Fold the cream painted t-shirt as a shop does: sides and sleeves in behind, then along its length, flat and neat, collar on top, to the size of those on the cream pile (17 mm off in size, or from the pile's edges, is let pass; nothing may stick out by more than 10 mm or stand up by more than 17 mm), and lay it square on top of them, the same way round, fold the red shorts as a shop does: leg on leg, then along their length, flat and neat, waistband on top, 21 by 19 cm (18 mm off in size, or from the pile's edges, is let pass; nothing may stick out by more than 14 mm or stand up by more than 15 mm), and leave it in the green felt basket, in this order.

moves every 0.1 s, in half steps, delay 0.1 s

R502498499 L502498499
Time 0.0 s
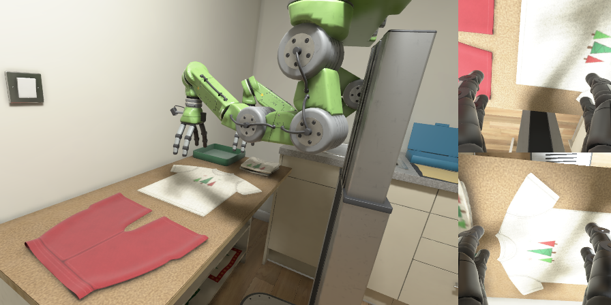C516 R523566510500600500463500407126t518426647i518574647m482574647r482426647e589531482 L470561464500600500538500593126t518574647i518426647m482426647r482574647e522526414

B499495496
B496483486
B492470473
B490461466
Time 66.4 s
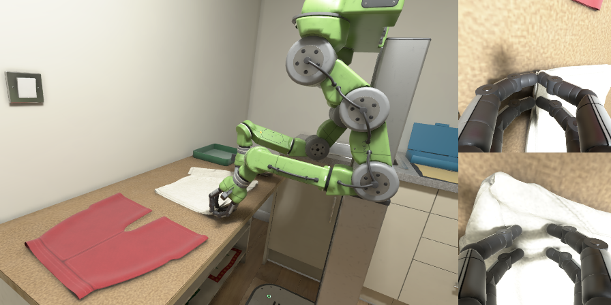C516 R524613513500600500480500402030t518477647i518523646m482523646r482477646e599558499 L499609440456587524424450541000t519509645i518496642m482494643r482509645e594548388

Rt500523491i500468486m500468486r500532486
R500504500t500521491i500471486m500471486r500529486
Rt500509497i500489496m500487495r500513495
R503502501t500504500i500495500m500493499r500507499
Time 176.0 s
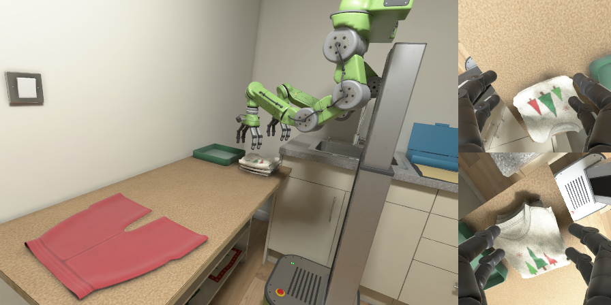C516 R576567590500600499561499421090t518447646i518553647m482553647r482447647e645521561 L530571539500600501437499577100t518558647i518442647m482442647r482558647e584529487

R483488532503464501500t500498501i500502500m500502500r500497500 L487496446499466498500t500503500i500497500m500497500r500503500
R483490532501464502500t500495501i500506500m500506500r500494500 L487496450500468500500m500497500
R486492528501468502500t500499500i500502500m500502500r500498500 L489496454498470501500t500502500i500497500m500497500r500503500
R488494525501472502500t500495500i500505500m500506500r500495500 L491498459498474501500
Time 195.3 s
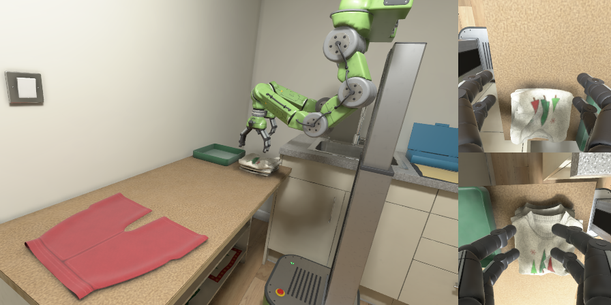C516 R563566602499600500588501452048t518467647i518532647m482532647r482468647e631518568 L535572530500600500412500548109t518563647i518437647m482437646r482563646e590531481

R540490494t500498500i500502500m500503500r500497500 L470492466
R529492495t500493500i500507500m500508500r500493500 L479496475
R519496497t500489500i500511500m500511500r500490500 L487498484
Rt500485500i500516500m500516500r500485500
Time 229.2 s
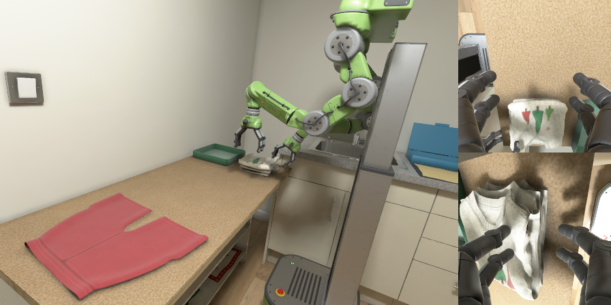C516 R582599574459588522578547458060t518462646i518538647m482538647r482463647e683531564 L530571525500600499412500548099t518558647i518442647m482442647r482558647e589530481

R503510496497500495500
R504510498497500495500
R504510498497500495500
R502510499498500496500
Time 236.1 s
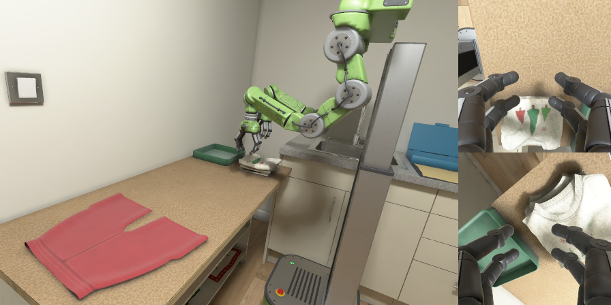C516 R552572601489599505542509410052t518465646i518533646m482533647r482467647e627532569 L529577531501600502412500548044t518531647i518471646m482472647r482528646e587533483

R474516498500532509500 L503514510502500499500m500498500r500502500
R474516498499530510500 L503516510504500498500i500499500
R477516499499530510500 L501516511
R478516498500530509500 L503516510
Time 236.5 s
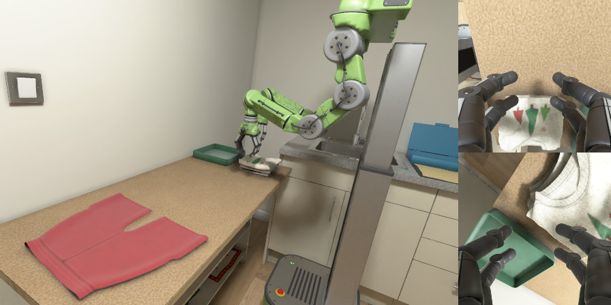C516 R547575601484599507523510403055t518464647i518535647m482535647r482465647e626534569 L529580533502600503412500548044t518530647i518470647m482470647r482530647e586534483

R478516498500528509500 L503516510
R481518499498528508500 L505516509502500499500
R481518499498526508500 L504516511
R483518498500524509500 L506518511502500499500
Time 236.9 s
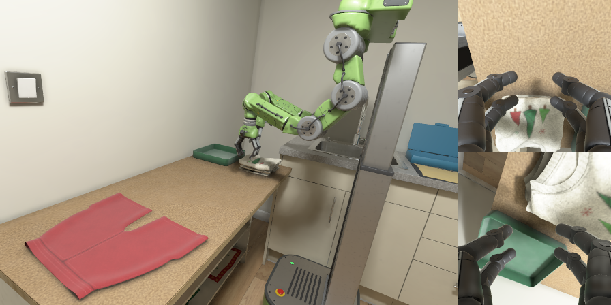C516 R542580601481598510499510400055t518464647i518535647m482535647r482465647e624537569 L530585536503600504412501548045t518530647i518470647m482470647r482530647e586536484

R483516498500524509500 L505518509504500500500
R486518499499524507500 L505518509
R486518499498522508500 L505518509
R487520498499522510500 L507520510502500499500
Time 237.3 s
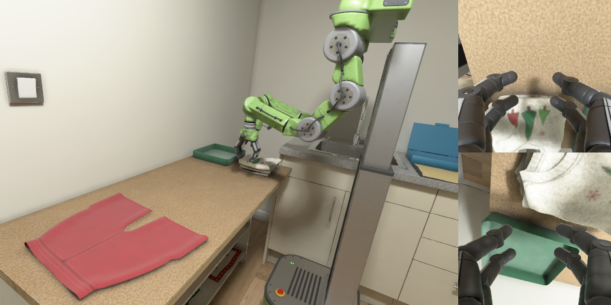C516 R538584601477597513482509402055t518464647i518535647m482535647r482465647e624538569 L531589538503600506412500548045t518530647i518470647m482470647r482530647e586537484

R487520498499522510500 L507520508
R487520498499522510500 L507522508502500499500
R487522498497522511500 L507524510504500498500
R489522497497520511500 L507526510
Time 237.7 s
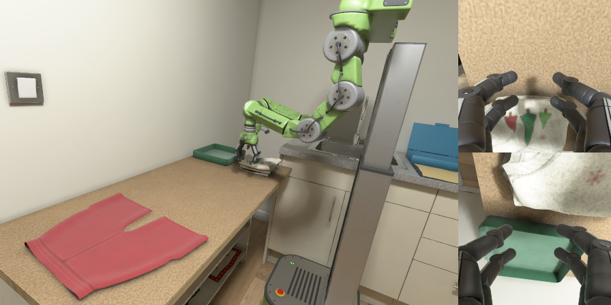C516 R535588601473595515466506406055t518464647i518535647m482535647r482465647e625539568 L532594540505600507412501547045t518530647i518470647m482470647r482530647e586538485

R490522499499518510500 L507526508503500501500
R492522498499516510500 L507524508503500501500
R493522499499514510500 L507522508
R497520499499510507500 L507518508502500499500
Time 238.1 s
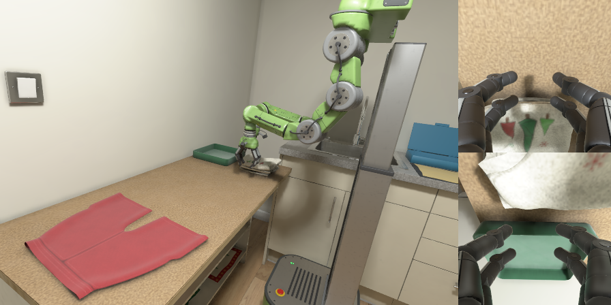C516 R533593601469593517455502411055t518464647i518535647m482535647r482465647e626541567 L533599542505600508412500548045t518530647i518470647m482470647r482530647e586539485

R497520499 L507516505
R500520500499502503500 L505512504
R502518499 L502508504
R504520498 L504508503
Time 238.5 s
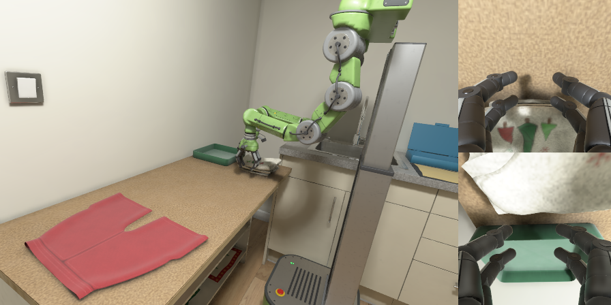C516 R532597601467593518452500412055t518464647i518535647m482535647r482465647e626541567 L533602544505599509412501548045t518530647i518470647m482470647r482530647e586540485

R502520499 L504508503
R502518499 L504506503
R502514499 L504504503
R502512499 L504504503
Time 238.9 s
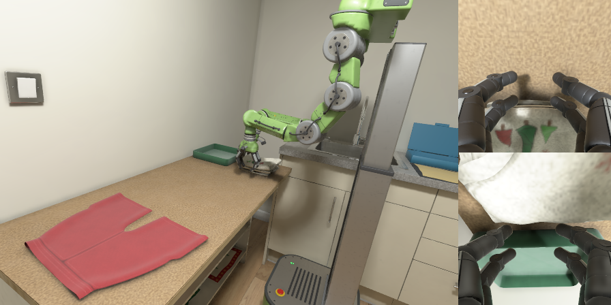C516 R532601601467593518452500412055t518464647i518535647m482535647r482465647e626542567 L534603544505599509412500548045t518530647i518470647m482470647r482530647e586540485

R502508499 L505502504
L505500504
L505500504
R504498498 L505500504
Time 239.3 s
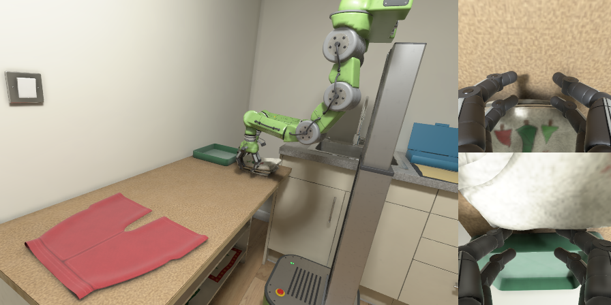C516 R532603601467593518453500412055t518464647i518535647m482535647r482465647e626542567 L534604546505599509412500548045t518530647i518470647m482470647r482530647e586540485

R505498497 L505498504
R509498495 L506498506
R509498495 L506498506
R511500494 L507500508
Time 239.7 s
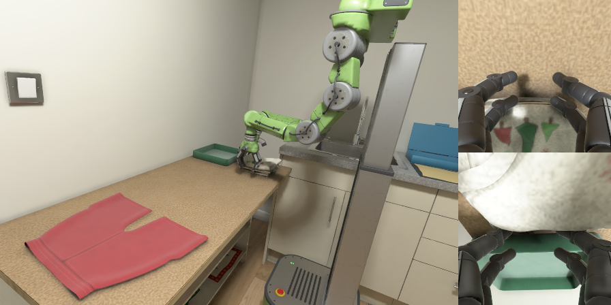C516 R533602600467593518453500412055t518464647i518535647m482535647r482465647e628542567 L535604547505599509412500548045t518530647i518470647m482470647r482530647e586540486

R511500494 L507500508
R511498494 L507498508
R509498495 L506498506
R511500494 L506498506
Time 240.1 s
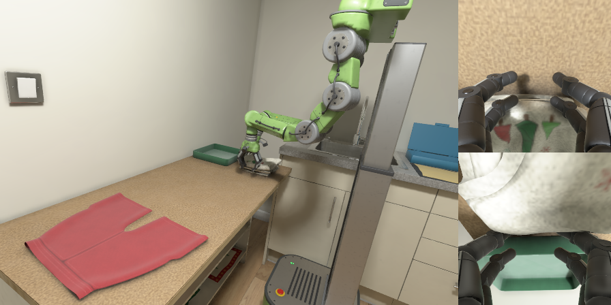C516 R535602600467593518453500412055t518464647i518535647m482535647r482465647e629542566 L536604549505599509412500548045t518530647i518470647m482470647r482530647e586540487

R511500494 L505500504
R509500495t500501500 L505498504
L504498503
R505500497
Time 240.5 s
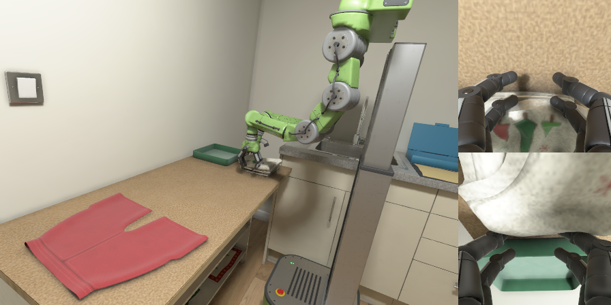C516 R536602599467593518453500412055t518464647i518535647m482535647r482465647e631542566 L537604550505599509412500548045t518530647i518470647m482470647r482530647e586540487

L503500501
hold
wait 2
Rt501501500i500501500
hold
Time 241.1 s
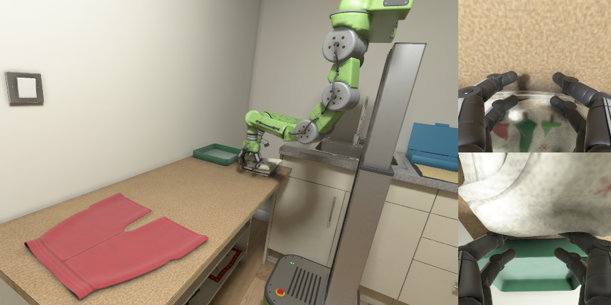C516 R537602599467593518453500412055t519464647i518536647m482535647r482465647e631543566 L537604550505599509412500548045t518530647i518470647m482470647r482530647e586540487

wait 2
R499500498 L501498497
R497498499 L500498496
R496498502 L499498494
R493498504t500501500 L498500492
R491498505 L495498491
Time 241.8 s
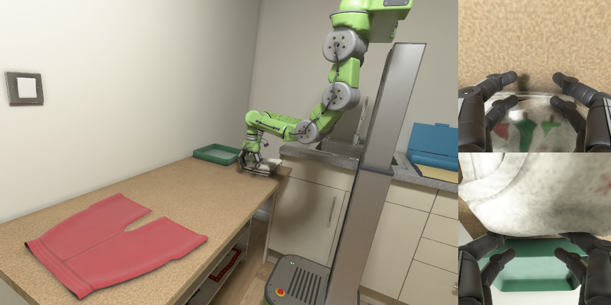C516 R536603599468593518453500412055t519465647i518536647m482535647r482465647e630542566 L537604549505599509412500548045t518530647i518470647m482470647r482530647e586540487

R489496506t499500500 L494498489
R491494505 L495496487
R491492505 L495496487
R493492504 L495494487
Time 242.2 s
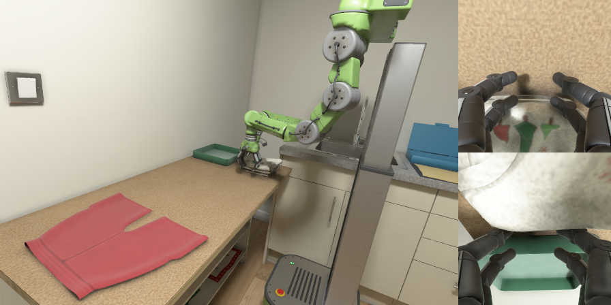C516 R534602600467593518453500412055t518465647i518536646m482535647r482465647e628542567 L535604547505599509412500548045t518530647i518470647m482470647r482530647e586540486

R496490502 L495494487
R500488500t500499500m500501500r500499500 L494492485t500502500i500498500m500498500r500502500
R502480499501498497500 L494486485
R502472499501496497500t500498500i500501500m500502500r500498500 L495480487
